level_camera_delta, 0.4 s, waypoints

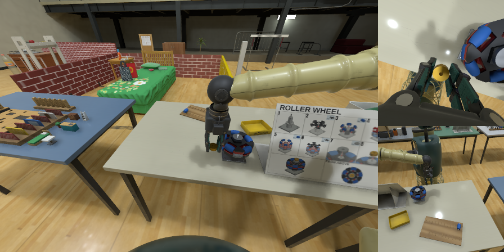R 100 372 369, 1 100 0, 100 -1 -8, 33. Base. Camera 494, 0 60 80, 100 0 0

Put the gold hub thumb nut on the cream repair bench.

R475579489500531500491 B500500500
